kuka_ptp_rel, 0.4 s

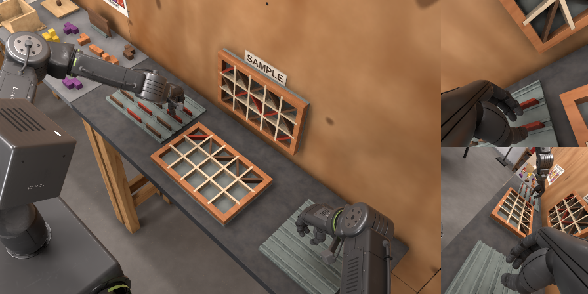R joints 96 64 -97 95 123 -65 -57, 500 -252 131, 0 0 -100, 17 99 0, 14, tips 13 26 104, 20 53 105, 5 53 105, -9 33 55, -17 33 50. L joints 108 51 -127 101 54 -59 88, 586 301 59, 1 4 -100, -92 -40 -2, 15, tips 12 -26 105, 20 -53 105, 6 -54 106, -8 -34 54, -18 -32 48. Torso joints 704. Base. Camera 41 -435 995, 45 45 -78, 71 -70 0

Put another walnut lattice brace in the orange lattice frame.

R: PTP_REL {A1 0.01, A2 -0.06, A3 0.01, A4 -0.10, A5 0.04, A6 -0.06, A7 -0.02}
R: GRIP(14.2)
L: PTP_REL {A1 -4.09, A2 9.79, A3 5.44, A4 -8.07, A5 12.99, A6 13.21, A7 -34.53}
L: GRIP(15.1)
L: SET_little({little_x 0.1, little_y 0.0, little_z 1.2})
